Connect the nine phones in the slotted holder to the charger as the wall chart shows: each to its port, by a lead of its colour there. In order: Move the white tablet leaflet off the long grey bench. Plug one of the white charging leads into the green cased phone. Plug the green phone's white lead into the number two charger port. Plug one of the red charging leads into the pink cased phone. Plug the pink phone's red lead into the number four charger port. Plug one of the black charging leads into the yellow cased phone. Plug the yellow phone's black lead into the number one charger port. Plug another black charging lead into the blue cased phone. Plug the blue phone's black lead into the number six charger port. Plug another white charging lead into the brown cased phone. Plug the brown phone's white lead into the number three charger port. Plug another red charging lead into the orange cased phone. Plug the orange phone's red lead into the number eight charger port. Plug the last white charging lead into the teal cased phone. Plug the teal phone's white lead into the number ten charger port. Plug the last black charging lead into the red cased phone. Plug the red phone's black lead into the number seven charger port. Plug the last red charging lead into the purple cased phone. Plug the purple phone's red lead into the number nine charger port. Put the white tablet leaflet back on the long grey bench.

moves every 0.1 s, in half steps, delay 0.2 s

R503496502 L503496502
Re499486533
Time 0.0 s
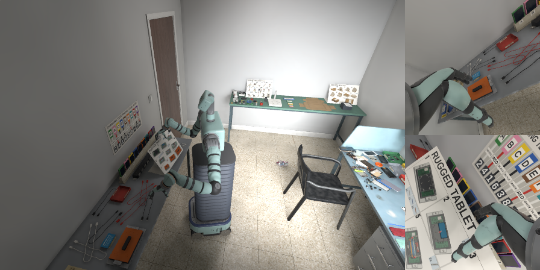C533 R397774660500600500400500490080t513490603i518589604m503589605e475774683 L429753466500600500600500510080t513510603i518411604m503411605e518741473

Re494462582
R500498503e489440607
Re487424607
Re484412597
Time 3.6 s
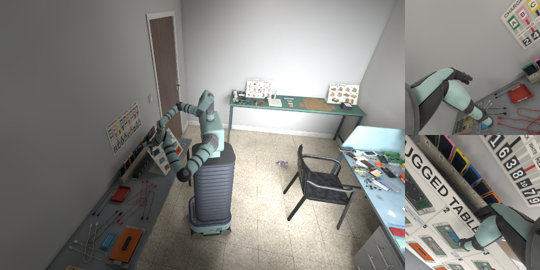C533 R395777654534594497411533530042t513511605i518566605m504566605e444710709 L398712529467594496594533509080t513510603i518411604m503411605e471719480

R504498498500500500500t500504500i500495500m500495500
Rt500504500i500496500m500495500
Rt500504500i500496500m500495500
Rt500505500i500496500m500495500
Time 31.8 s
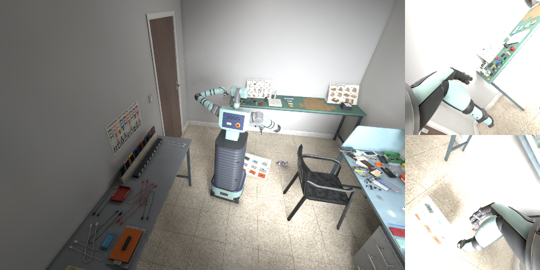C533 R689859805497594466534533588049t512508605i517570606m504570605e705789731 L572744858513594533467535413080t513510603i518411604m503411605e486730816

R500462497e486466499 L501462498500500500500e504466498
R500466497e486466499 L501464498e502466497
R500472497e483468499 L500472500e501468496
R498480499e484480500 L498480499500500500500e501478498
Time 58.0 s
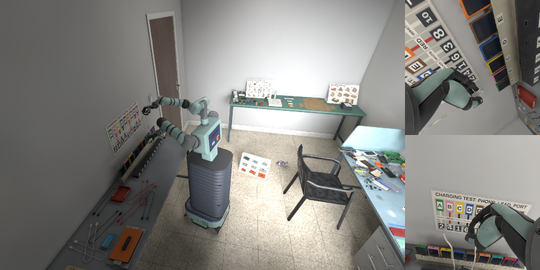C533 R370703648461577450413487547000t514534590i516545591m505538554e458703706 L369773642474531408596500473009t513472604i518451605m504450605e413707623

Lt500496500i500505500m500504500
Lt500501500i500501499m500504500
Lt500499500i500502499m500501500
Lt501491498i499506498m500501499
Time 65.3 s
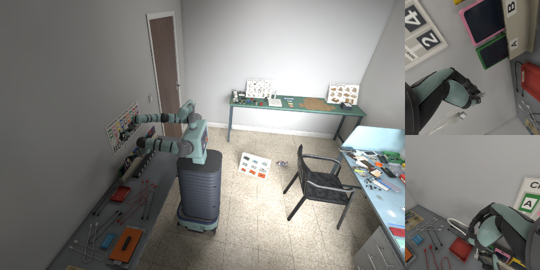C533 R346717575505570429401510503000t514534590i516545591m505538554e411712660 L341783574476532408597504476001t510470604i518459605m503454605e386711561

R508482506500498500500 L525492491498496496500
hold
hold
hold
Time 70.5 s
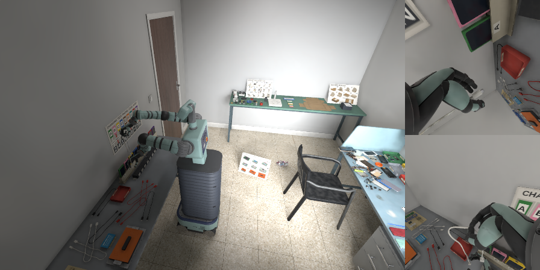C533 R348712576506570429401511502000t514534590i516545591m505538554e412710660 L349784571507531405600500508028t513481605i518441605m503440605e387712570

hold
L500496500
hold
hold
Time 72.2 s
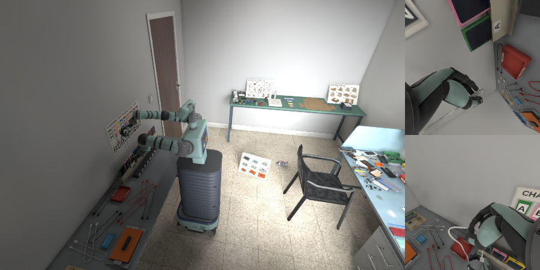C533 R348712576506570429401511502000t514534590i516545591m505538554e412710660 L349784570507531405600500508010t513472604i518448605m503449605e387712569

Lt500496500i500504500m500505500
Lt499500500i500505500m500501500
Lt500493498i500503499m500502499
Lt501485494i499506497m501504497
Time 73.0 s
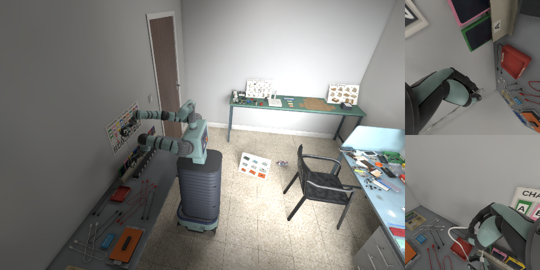C533 R348712576506570429401511502000t514534590i516545591m505538554e412710660 L349784570507531405600500508001t513467604i518452605m504454605e387712569

R497512498 L476496514500510500500
R491528493 L452496525498518499500
R483542486 L425494537500528497500
R479548481 L410494543500534497500
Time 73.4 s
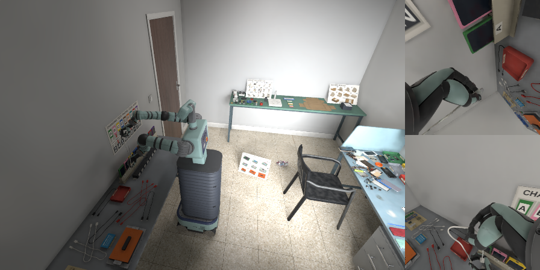C533 R347714575506570429401511502000t514534590i516545591m505538554e411712659 L344784573503531405600499503001t513467604i517453605m504454605e387715568

R479550481 L407494543500536497500
R483548486 L422500537500532497500
R491542493 L445510528498524499500
R498534496 L468522518500516500500
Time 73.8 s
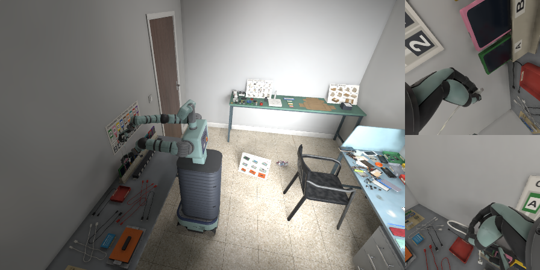C533 R342726571506570429401511502000t514534590i516545591m505538554e412717653 L324784582482531407598496480001t513467604i517453604m504454605e386724568

R502526501 L488530508
R503518502 L500526503
hold
hold
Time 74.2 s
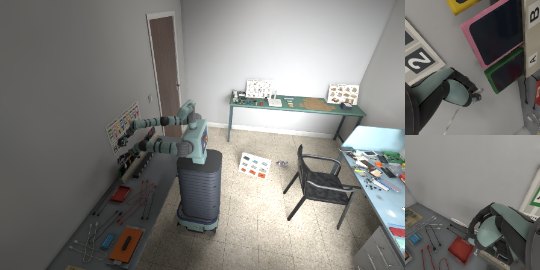C533 R340733570506570429401511502000t514534590i516545591m505538554e411721653 L317789585475531408596496472001t513467604i517453604m504454605e386730570

L503496500
R506496502
hold
hold
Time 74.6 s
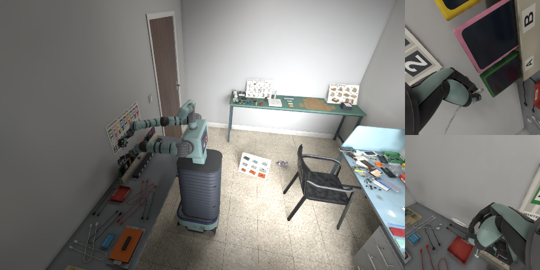C533 R340734570506570429401511502000t514534590i516545591m505538554e411721653 L317790585474531408596496471001t513467604i517453604m504454605e386730570

L503500500506500499500t501479490i500513495m500508496
L502502497511500499500t503471484i500518491m500511494
L502504497t503470484i500519491
L502504497t503471484m501511494
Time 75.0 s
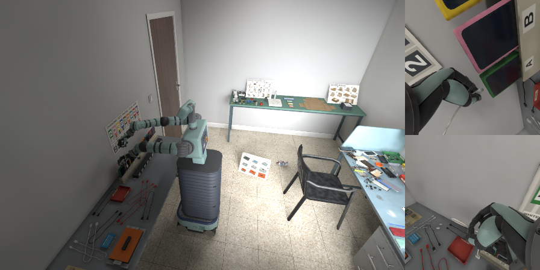C533 R340734570506570429401511502000t514534590i516545591m505538554e411721653 L317791585474533409596496471000t513466604i517452605m504454605e385729568

L503506500500500503500i500520490
L504504501502500507500
L504506501502500507500
L503510500502500504500
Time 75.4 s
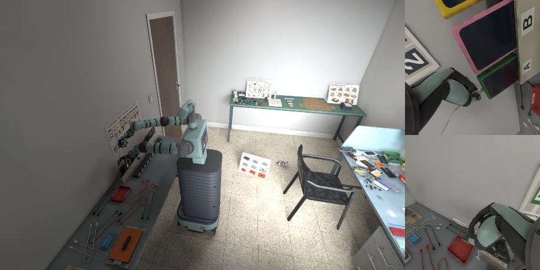C533 R340734570506570429401511502000t514534590i516545591m505538554e411721653 L317792584474535410596498471000t512466604i516453605m503455605e385730568

hold
L504508501500500500500
hold
hold
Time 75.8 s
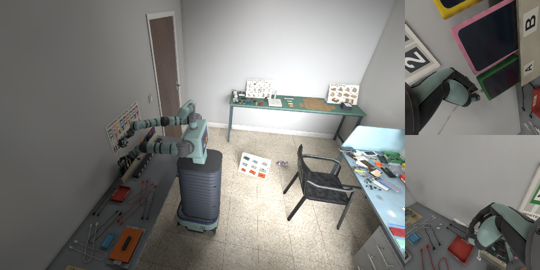C533 R341734570506570429401511502000t514534590i516545591m505538554e411722653 L317793584472535411596502471000t510465604i516453605m504454605e386732569

L502502497t508473485m500513493
L502492497
L505486497
L506484499m498515491
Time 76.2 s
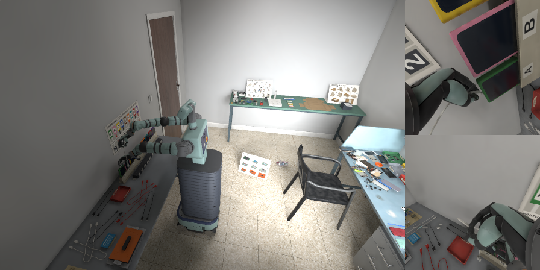C533 R340734571506570429401511502000t514534590i516545591m505538554e411722653 L317793585472535411596502471000t509463603i517453605m506454606e386731568

L504484501t507480490i499515493m497513492
Lt508482492i499513494m498511493
Li501514494m500508496
Lt508480491m500507496
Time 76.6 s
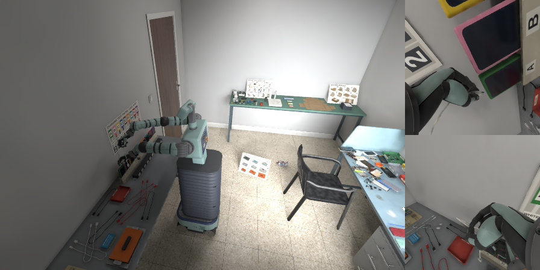C533 R340734570506570429401511502000t514534590i516545591m505538554e411721653 L317791584472535411596502471000t510465603i515453604m504455605e385730568

Lm501505498
hold
Li497513495m500506497
hold
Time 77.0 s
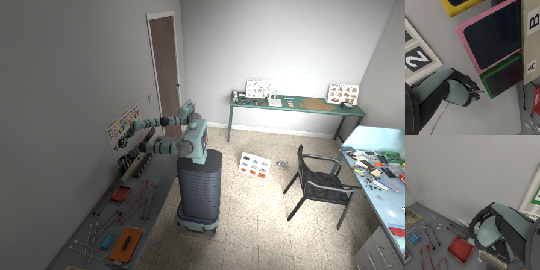C533 R340734570506570429401511502000t514534590i516545591m505538554e411721653 L317791584472535411596502471000t512464603i520453605m503456605e385730568

L504496501i496514494m501507496
Lt503481491
hold
hold
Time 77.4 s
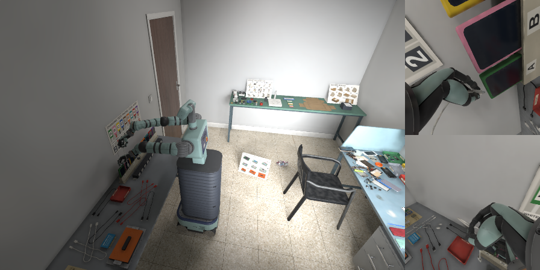C533 R340734570506570429401511502000t514534590i516545591m505538554e411721653 L317791584472535411596502471000t512463603i520452605m503458604e385730568

hold
R505488504 L510484500
R506478505 L517474498e498478496
R512468507 L533472491497498500500e500468487
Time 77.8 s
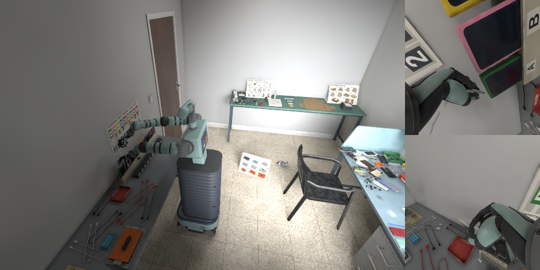C533 R340734570506570429401511502000t514534590i516545591m505538554e411721653 L317791584472535411596502471000t511463603i518452605m504457604e385728567

R517458511e500476513 L553474481497496500500t504479490i498517493e499466479
R522444517 L575472470497494500500t505477487i498519491m500508496e501458473
R527432521 L591468463496492499500t506474485i498521489e504452473
R528430520 L595468463496490499500t506473484i499523488m500509495e506454479
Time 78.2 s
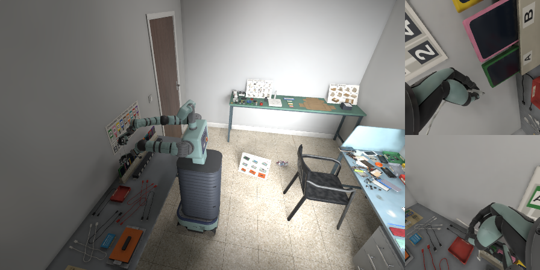C533 R342726572506570429401510502000t514534590i516545591m505538554e411716657 L326786581473534410596502472000t511462603i518451606m504457604e385719562

R525438517 L587472467496490499500i498522489e509454489
R519450515 L566478475496492499500
R513468510 L544484484496494499500
R507482508 L523490493
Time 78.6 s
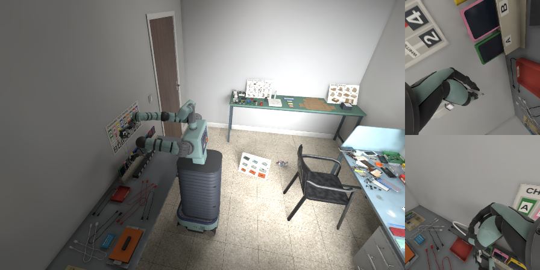C533 R347713575506570429401510502000t514534590i516545591m505538554e412709660 L345780573477532408597501476000t509461602i518452605m502459604e387709558

hold
hold
hold
hold
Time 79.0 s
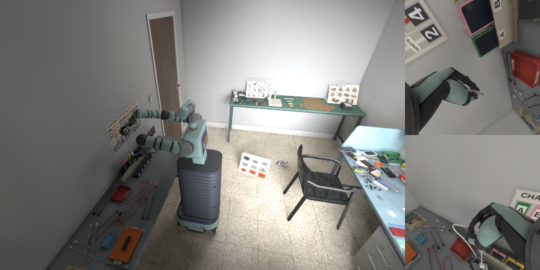C533 R348710576506570429401511502000t514534590i516545591m505538554e412708660 L349778571479531407598500478000t509461602i518452605m502459604e388707559

R504498501
R504498501
R504498501
hold
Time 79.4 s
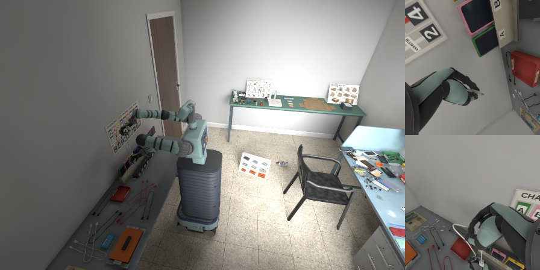C533 R348710576506570429401511502000t514534590i516545591m505538554e412708660 L349778571480531407598500478000t509461602i518452605m502459604e388707559

hold
hold
Lt507481490i498516492m502504497
Lt505500499i499503498m501495500
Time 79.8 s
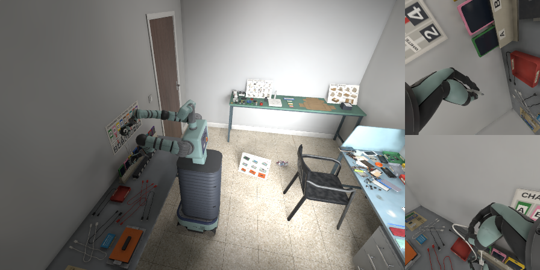C533 R348710576506570429401511502000t514534590i516545591m505538554e412708660 L349778571480531407598500478000t509461602i518452605m502459604e388707559

Lt504517502i501491500m502484502
Lt504520502i502490500m501484501
Lt502520502i502490500m501488501
Lt500509500i501495500
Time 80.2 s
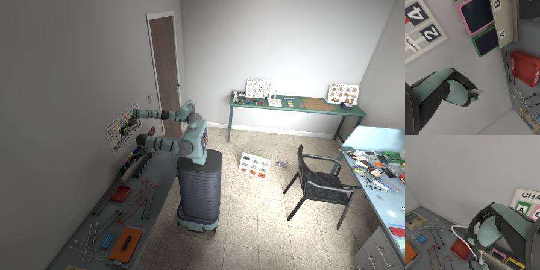C533 R348710576506570429401511502000t514534590i516545591m505538554e412708660 L349778571480531407598500478009t512469603i517447605m503448605e388707559

Lt500502500i501499500
hold
hold
hold
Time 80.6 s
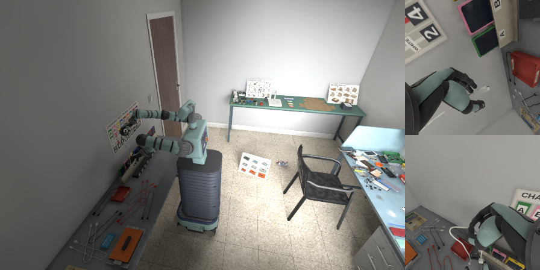C533 R348710576506570429401511502000t514534590i516545591m505538554e412708660 L349778571480531407598500478029t513482604i518440605m504441605e388707559

hold
hold
L506490512
L509482525
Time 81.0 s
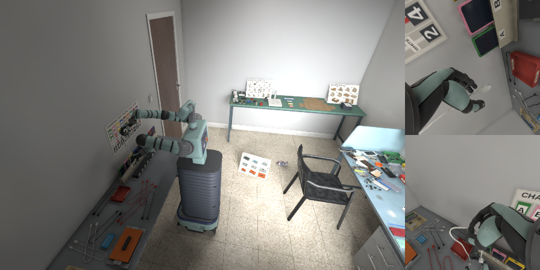C533 R348710576506570429401511502000t514534590i516545591m505538554e412708660 L349778571480531407598500478028t513481604i518440605m504440605e388707559

L511474532
L511468532
L507460523
L504458511
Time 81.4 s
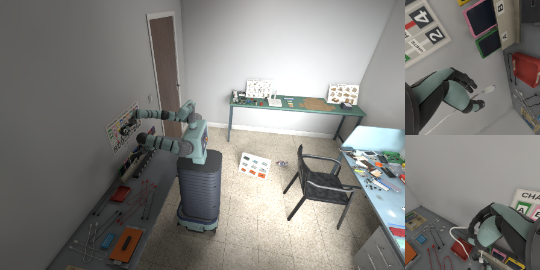C533 R348710576506570429401511502000t514534590i516545591m505538554e412708660 L350775576479531407598500478028t513481604i518440605m504440605e389703563

L503470505
hold
hold
hold
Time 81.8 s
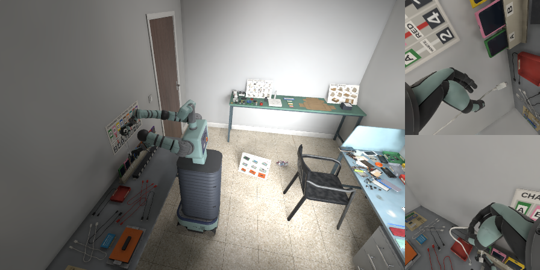C533 R348710576506570429401511502000t514534590i516545591m505538554e412708660 L351768578479531407598500478028t513481604i518440605m504440605e390699563

hold
R504496501
hold
L503496500
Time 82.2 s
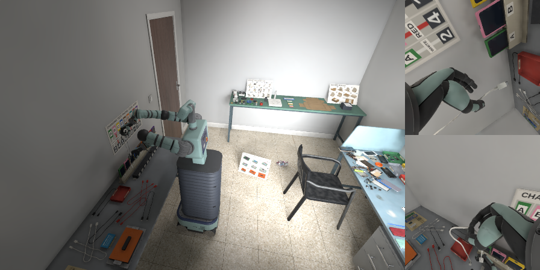C533 R348710576506570429401511502000t514534590i516545591m505538554e412708660 L351768578480531407598500478028t513481604i518440605m504440605e390699563

R503496502
hold
hold
L500518497493484502500
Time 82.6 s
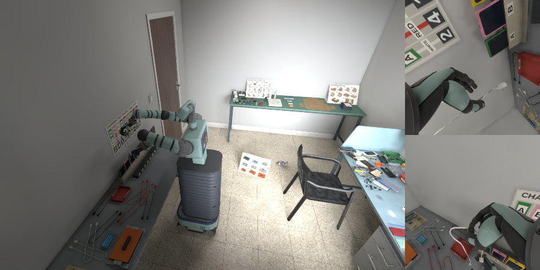C533 R348710576506570429401511502000t514534590i516545591m505538554e412708660 L351768578480531407598500478028t513481604i518440605m504440605e390699563

L495540491486468502500
L490550490484462500500e489566555
L490552487486464502500e489574543
L493544479492478501500e491558518
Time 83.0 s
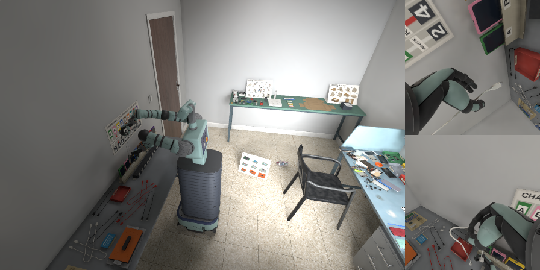C533 R348710576506570429401511502000t514534590i516545591m505538554e412708660 L350774576495524403600500495028t513481604i518440605m504440605e389708572

L496532476
L500514484
hold
hold
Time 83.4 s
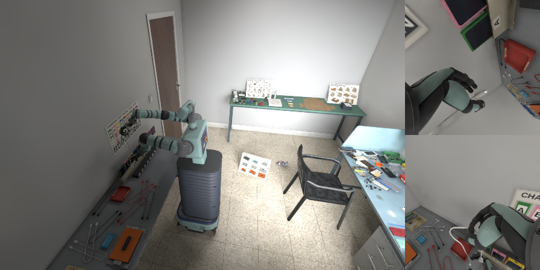C533 R348710576506570429401511502000t514534590i516545591m505538554e412708660 L348783572509519402600500509028t513481604i518440605m504440605e388716574

hold
hold
hold
hold
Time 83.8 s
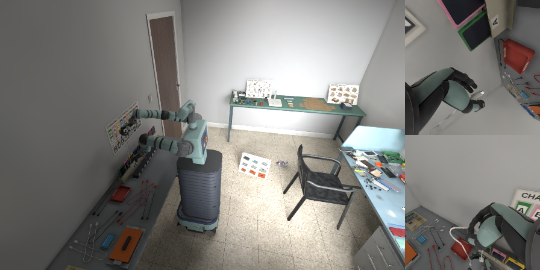C533 R348710576506570429401511502000t514534590i516545591m505538554e412708660 L348783572508519402600500508028t513481604i518440605m504440605e388716574

L502496501
L502496501
hold
hold
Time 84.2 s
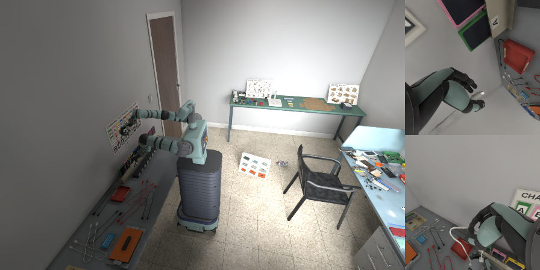C533 R348710576506570429401511502000t514534590i516545591m505538554e412708660 L348783572508519402600500508028t513481604i518440605m504440605e388716574

L504496501t500499500
L508494503t500494499i500503499m500502499
Lt500498500i500502500m500502500
Lt500496500i500504500m500504500
Li500503501m500504501
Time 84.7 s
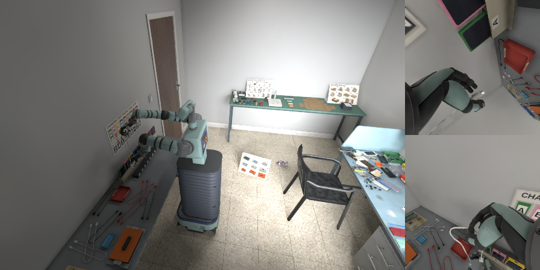C533 R348710576506570429401511502000t514534590i516545591m505538554e412708660 L348783572508519402600500508024t513479604i518442605m504441605e388715574

Lt500497500i500504500m500505500
Lt499497500i500505500m500505500
Lt499497500i500506500m500505500
Lt500497500i500505500m500505500
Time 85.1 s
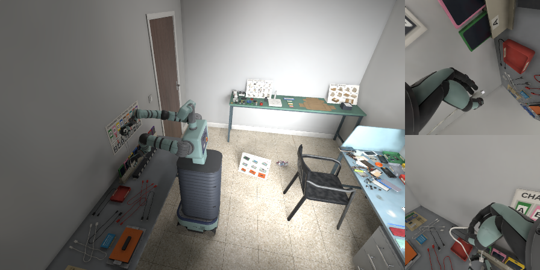C533 R348710576506570429401511502000t514534590i516545591m505538554e412708660 L348783572508519402600500508017t513476604i518446605m504446605e388715574

Lt500496500i500506500m500505500
Lt500496500i500506500m500505500
Lt500496500i500506500m500505500
Lt500498500i500505499m500505499
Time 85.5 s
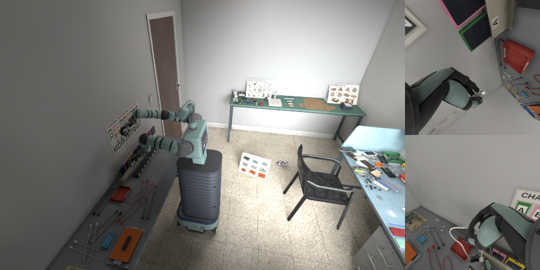C533 R348710576506570429401511502000t514534590i516545591m505538554e412708660 L348783572508519402600500508007t513472604i518452606m504452605e388715574

Lt501493498i499505498m500502499
Lt501486495i499508496m500503498
Lt502480492i499511495m500504497
Li499511495m500505497
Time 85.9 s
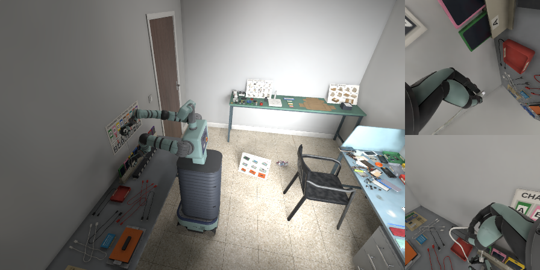C533 R348710576506570429401511502000t514534590i516545591m505538554e412708660 L348783572508519402600500508003t513471605i518456606m503455606e388715574

Li498512495m501507497
hold
hold
Lt501488496i499509497m500505498
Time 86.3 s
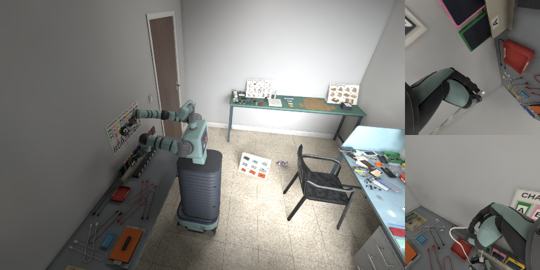C533 R348710576506570429401511502000t514534590i516545591m505538554e412708660 L348783572508519402600500508001t513469604i518456605m504455605e388715574

Lt500497499i500502499m500501499
Lt500501500i501499500m500499500
Lt500501500i501499500m500498500
Lt500501500i500498500m500498500
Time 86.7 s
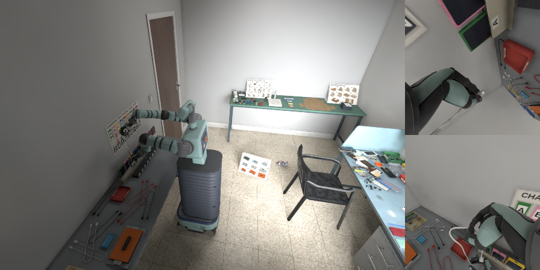C533 R348710576506570429401511502000t514534590i516545591m505538554e412708660 L348783572508519402600500508003t513470604i517455606m504454606e388715574

Lt500502500i500498500m500497500
Lt500507500i500491500m500492500
Lt500511500i500487500m500488500
Lt500508500
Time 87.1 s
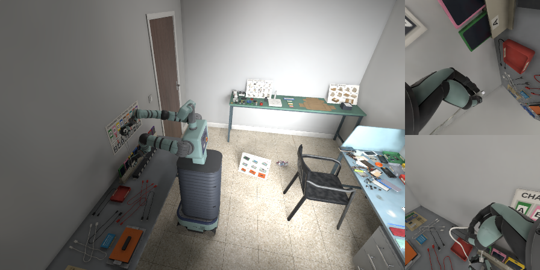C533 R348710576506570429401511502000t514534590i516545591m505538554e412708660 L348783572508519402600500508008t512473604i518452606m504451606e388715574

Lt500504500
hold
hold
hold
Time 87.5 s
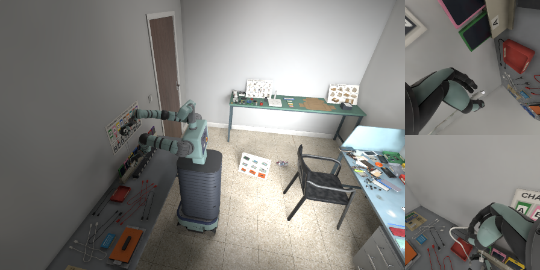C533 R348710576506570429401511502000t514534590i516545591m505538554e412708660 L348783572508519402600500508028t512481604i518441606m504441606e388715574

hold
hold
hold
hold
